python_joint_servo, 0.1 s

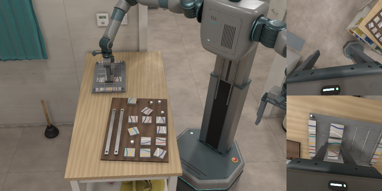R joints 58 85 -101 93 -96 46 -125, 371 -652 54, 0 0 -100, -70 -71 0, 54. L joints 86 67 -61 100 93 -115 33, 539 487 477, 0 0 -100, 0 -100 0, 128. Torso joints 894. Base. Camera 1397 626 1262, -56 -52 -65, -68 73 0
right.servo_j([1.007, 1.488, -1.770, 1.622, -1.681, 0.808, -2.180])
right.gripper.move(0.054)
left.servo_j([1.500, 1.175, -1.062, 1.739, 1.621, -2.011, 0.569])
left.gripper.move(0.128)
torso.move(0.894)
base.move(0.000, 0.000, 0.000)

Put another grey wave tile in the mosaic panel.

right.servo_j([1.003, 1.488, -1.772, 1.623, -1.688, 0.804, -2.172])
right.gripper.move(0.046)
left.servo_j([1.500, 1.176, -1.062, 1.741, 1.622, -2.011, 0.570])
